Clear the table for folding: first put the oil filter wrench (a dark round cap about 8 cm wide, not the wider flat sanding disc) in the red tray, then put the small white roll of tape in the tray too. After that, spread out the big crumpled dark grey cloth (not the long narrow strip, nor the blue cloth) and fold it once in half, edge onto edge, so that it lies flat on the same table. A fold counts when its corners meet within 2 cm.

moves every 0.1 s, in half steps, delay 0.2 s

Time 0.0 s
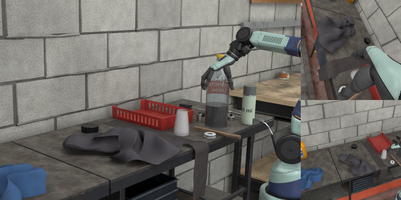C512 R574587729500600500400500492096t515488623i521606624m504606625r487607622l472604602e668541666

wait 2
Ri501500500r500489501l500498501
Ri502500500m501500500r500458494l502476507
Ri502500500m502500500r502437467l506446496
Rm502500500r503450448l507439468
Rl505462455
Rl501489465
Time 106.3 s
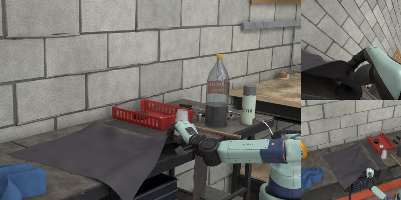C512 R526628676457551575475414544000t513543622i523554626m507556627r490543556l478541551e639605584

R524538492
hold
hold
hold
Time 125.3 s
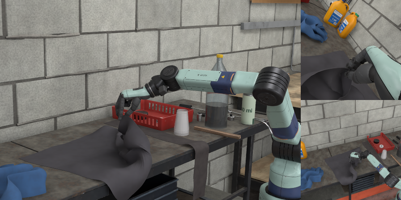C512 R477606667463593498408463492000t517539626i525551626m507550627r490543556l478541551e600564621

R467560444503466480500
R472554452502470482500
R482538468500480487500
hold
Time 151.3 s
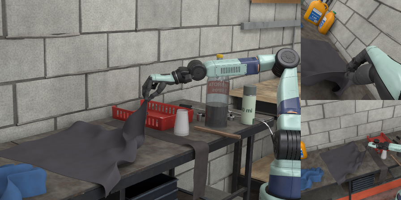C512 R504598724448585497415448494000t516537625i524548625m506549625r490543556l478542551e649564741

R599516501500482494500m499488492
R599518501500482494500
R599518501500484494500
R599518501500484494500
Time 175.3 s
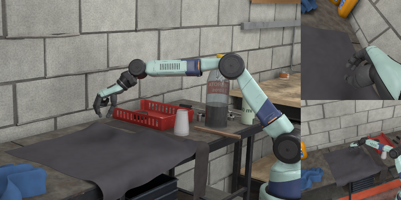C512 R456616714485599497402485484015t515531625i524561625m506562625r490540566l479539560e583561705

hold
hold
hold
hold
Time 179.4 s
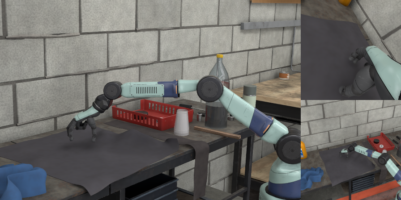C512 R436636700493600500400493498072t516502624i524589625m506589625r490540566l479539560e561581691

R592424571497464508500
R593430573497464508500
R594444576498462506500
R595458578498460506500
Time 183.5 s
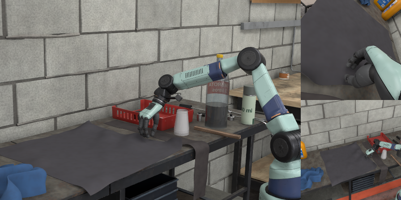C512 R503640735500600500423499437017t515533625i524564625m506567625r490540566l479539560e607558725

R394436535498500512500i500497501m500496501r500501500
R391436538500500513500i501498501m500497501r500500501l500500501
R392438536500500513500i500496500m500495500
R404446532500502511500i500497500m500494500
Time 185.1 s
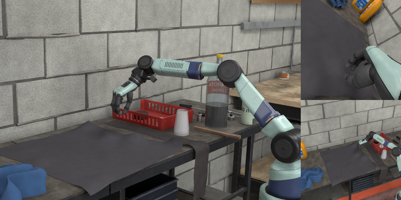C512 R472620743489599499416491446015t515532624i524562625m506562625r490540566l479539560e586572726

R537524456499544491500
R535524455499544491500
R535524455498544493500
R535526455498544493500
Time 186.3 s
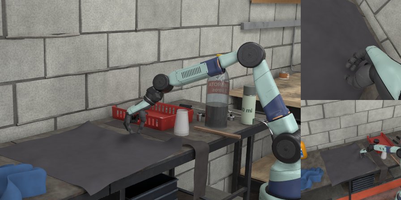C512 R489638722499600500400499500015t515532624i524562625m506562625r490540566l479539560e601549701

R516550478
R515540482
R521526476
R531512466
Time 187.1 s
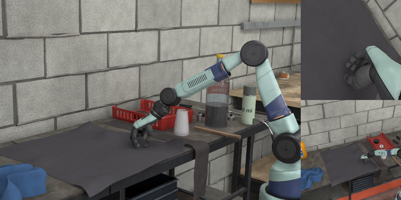C512 R496648713499600500400499500015t515533624i524562625m506562625r490540566l479539560e603547699

R545500452t500498501i500499500
R541492457
R527466471
R513438488500502500500
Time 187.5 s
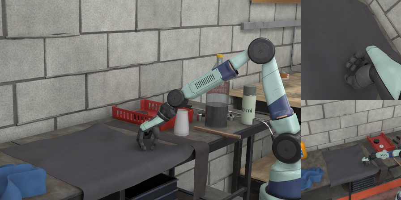C512 R504647704499600500400499500015t515532624i524562625m506562625r490540566l479539560e610543693

R492422506501506503500
R475418523501510504500t500501500
R449422548502516507500
R428424566502524511500
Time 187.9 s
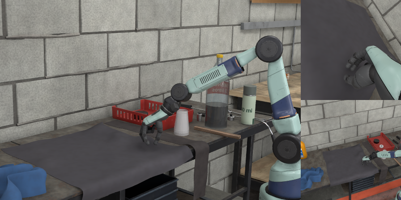C512 R504637704498600500400498503016t515531625i524561625m506562625r490540566l479539560e615541689

R413428579504528514500
R409428584503532516500
R406430586503532516500
R409430582503530516500
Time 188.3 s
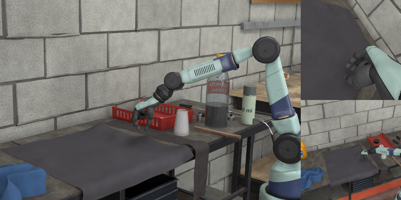C512 R494626714493600502401493515015t515532625i524561625m506562625r490540566l479539560e612541689

R420440571504526514500
R437452558502522511500
R460472535
R481486519
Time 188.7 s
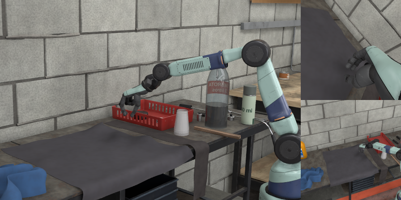C512 R479616727486599505406485530015t515532625i524561625m506562625r490540566l479539560e603545690

R494496506501502503500
hold
hold
hold
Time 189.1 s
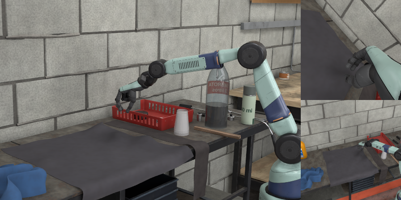C512 R476613730484598506408483534015t515532625i524561625m506562625r490540566l479539560e599547690

R481508525501504503500t500488499i500512500m500511500e482512515
R459516549502506505500t500476499i500523500m500523500e461526526
R440524574504510506500t500475500i500526500m500525501e439540536
R431528582504510508500t500483500m500516500
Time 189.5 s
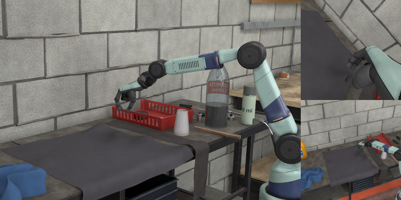C512 R475613732483598507408481535027t515526624i524568625m506568625r490540566l479539560e599547690

R426528588504512508500i500507500
R426530590503512510500
R426530590505512510500
R426530590505512510500
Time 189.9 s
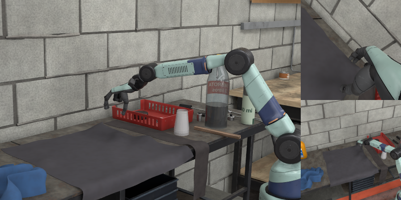C512 R463618745480597509411478540069t515505624i524589626m506589625r490540566l479539560e589554696

R426530590506512508500
R426532588506512508500
R432538580504510508500
R440544568504508508500
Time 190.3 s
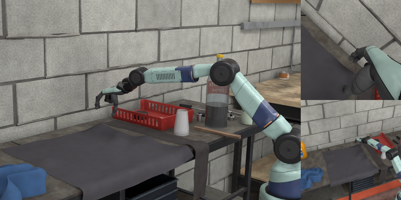C512 R450623761476596513415472546070t515504624i524589626m506589625r490540566l479539560e573570704

R447552553
R453558543
R459560537
R465554532
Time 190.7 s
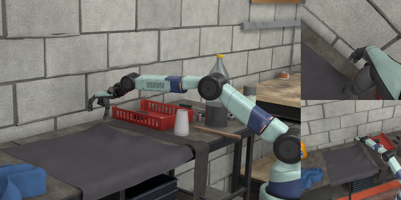C512 R441629771474595515418469548070t515504624i524589626m506589625r490540566l479539560e566582709

R477538522
hold
hold
R497502501
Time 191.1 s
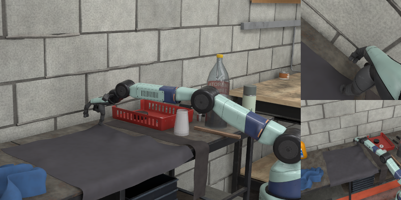C512 R436637775473595516418469548070t515504624i524589626m506589625r490540566l479539560e560597714

hold
hold
hold
R502516501500512500500
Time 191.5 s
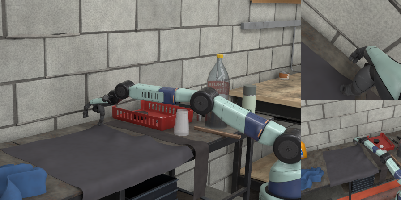C512 R436638776473595516418469548070t515504624i524589626m506589625r490540566l479539560e560598714

R503532503500522500500
R503540503500522500500
R503536503499514497500
R508528494496508494500
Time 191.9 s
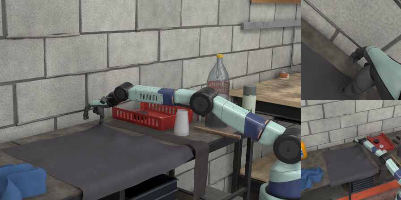C512 R436641776474595517421469553070t515504624i524589626m506589625r490540566l479539560e559598713

R515520486493504489500
R523514478490504486500
R526514475487502483500t501497500
R526516473486502480500t501495500
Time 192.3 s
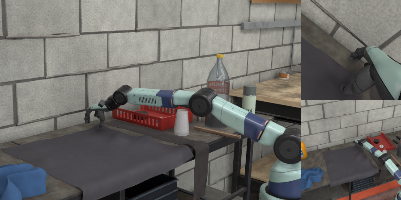C512 R438645775479597516423474558066t515508624i524589626m506589625r490540566l479539560e558598710

R526516473484502479500t501494500
R526516473484504479500t501493500
R526516475486504480500
R519514481490502486500t501493500
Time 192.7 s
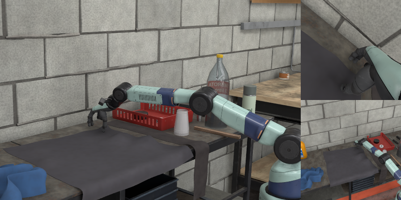C512 R442646771488599509422485561067t515507625i524589626m506589625r490540566l479539560e558597710

hold
R504510495497500497500t501495499
hold
hold
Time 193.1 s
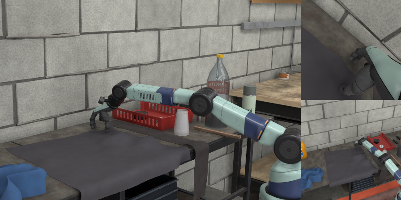C512 R446647768496600504422494562071t515503625i524589626m506589625r490540566l479539560e558598710

hold
hold
Rt501499500
hold
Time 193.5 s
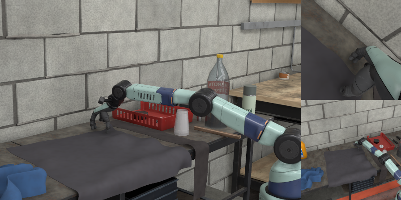C512 R446647768496600503422495563072t515502624i524589626m506589625r490540566l479539560e558599710

Rt501499501
Rt501500501
hold
hold
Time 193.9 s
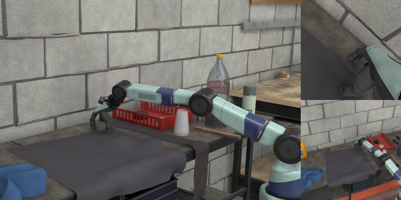C512 R446647768496600503422495563072t515503624i524589626m506589625r490540566l479539560e558599710

Rt502500500
hold
Rt502501500
hold
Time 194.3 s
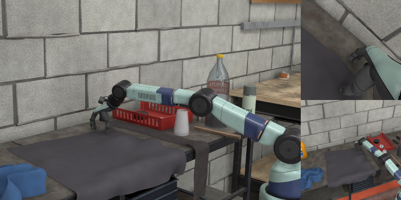C512 R446647768496600503422495563071t515503624i524589626m506589625r490540566l479539560e558599710

hold
hold
Rt501502500
hold
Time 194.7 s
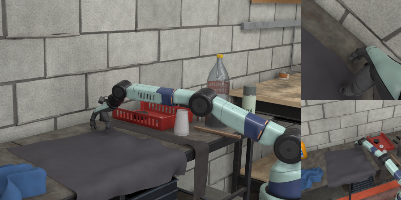C512 R446647768496600503422495563071t515503624i524589626m506589625r490540566l479539560e558599710

hold
hold
Rt502503501
hold
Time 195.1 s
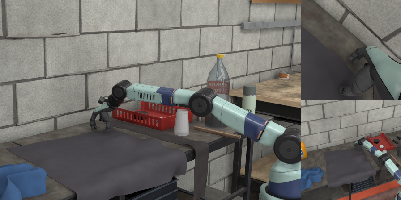C512 R446647768496600503422495563071t515503624i524589626m506589625r490540566l479539560e558599710

hold
hold
hold
R498508499t502503500
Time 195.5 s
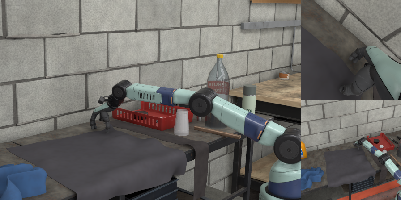C512 R446647768496600503422495563071t515503625i524589626m506589625r490540566l479539560e558599710

hold
hold
Rt502503500
Rt501507500i500496500m500495500
R501508498499500497500t500513500i500489500m500488500
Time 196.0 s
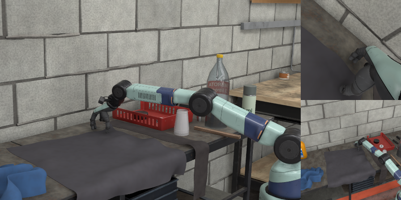C512 R446647768496600503422495563070t515504624i524589626m506589625r490540566l479539560e558599710

R504508495497500497500t500513500i500489500m500488500
R506508494496500494500t500512500i500489500m500489500
R509510493494500494500t501510500i500495500m500495500
R509510493494500492500t501503500i500495500m500496500
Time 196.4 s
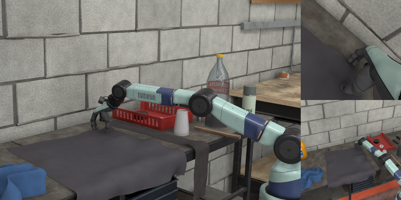C512 R446647767498600502422497563053t514511624i524580626m506579625r490540566l479539560e558599710

R509510493494500492500t501503500
R509508493t501503500
R508510494496500494500t501512498i499493498m500494498r500500499l500500499
R508510494t502526494i499485497m499487496r500500497l500500497
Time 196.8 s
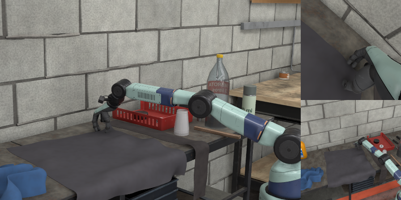C512 R448647766501600499422502563041t515518624i524574626m506573625r490540566l479539560e557601711

R506508496t503529491i498483496m499485495
R506506494497500497500t499491502i501506502m500505502r500500501l500500501
R506504496497500497500i501514503l500500502
R504504495i502518503
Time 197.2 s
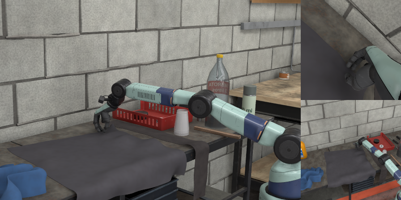C512 R449648765503600498422504563005t517541619i523560623m506561622r490540564l479539558e557601711

Ri501514502
Rt500498500i501511501
R500500500500500500500i501509501
hold
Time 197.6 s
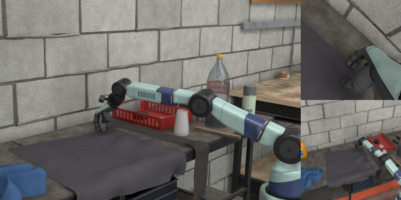C512 R449647764504600497422505563035t515522624i523571625m506572625r490540566l479539559e558600711

hold
Ri501504501
Ri501503501
R500504500i501502501
R500510500i501501500m500497499
R503516499500498500500i500501500
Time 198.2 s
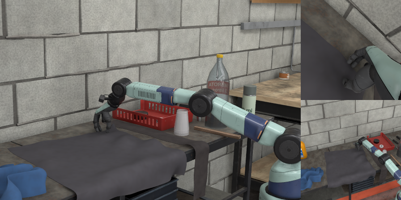C512 R449647764504600497422505563039t515521624i524576626m506574626r490540566l479539559e558599711

Ri501500500
R503516497i500500501
Ri500499500
Ri500499500m500497499
Ri500499500
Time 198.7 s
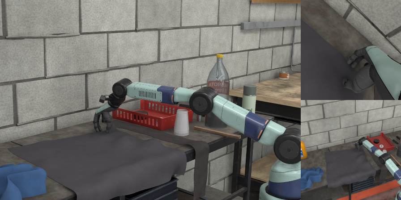C512 R449647765502600497422503562038t515521624i524575626m506573625r490540566l479539559e558597710

Ri500499500
Rt500504500i500495500m500495500
Ri500494500
R503514499t500504500
Rt500504500i500495500m500495500
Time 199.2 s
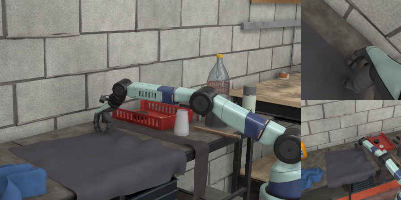C512 R449647764502600498422503562033t515523624i524572625m506570625r490540566l479539559e558597710

Rt500504500i500495500m500495500
Rt500504500m500495500
Rt500504500i500496500m500495500
Rt500504500i500496500m500495500
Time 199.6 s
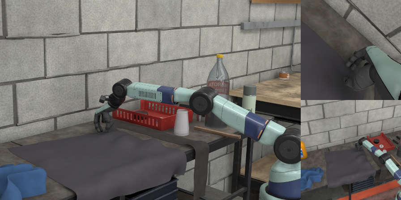C512 R449647764502600497422504562023t515527624i524565625m506565625r490540566l479539559e558597710

Rt500505500m500494500
Rt500506499i500496500m500493499
Rt500507499i500496500m500498499
Ri500496500
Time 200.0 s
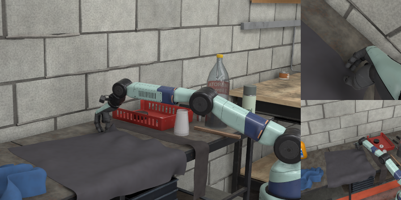C512 R449647764503600497422504562016t515530625i524561625m506561626r490540566l479539559e558598710

Rt500505500i500496500
Rt500504500
Rt500504500i500497501
Rt500506500i500501501
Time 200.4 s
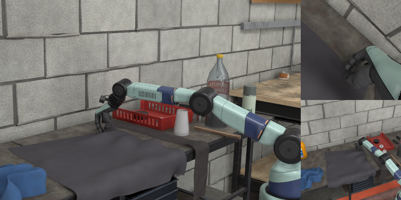C512 R449647764503600497422504562008t515535625i524556625m506560625r490540566l479539559e558598710

hold
Rt500505500i500503500
Rt500507499
Rt500507499
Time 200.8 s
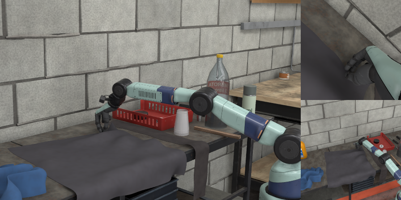C512 R449647764503600497422504562003t515539625i524555625m506560625r490540566l479539559e558598710

hold
Rt501510496i499496499m500495498
Rt503525489i498489496m499488495r500500498l500500498
Rt505536479i496483492m499482491r500500497l501500497
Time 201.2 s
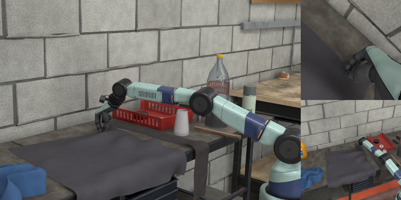C512 R450647764503600497422505562002t515542625i524556625m506560625r490540566l479539559e558598710

Rt506533479i496483492m499485492
Rt506531480r500500497l501501497
Rr500500497
Rl500500498
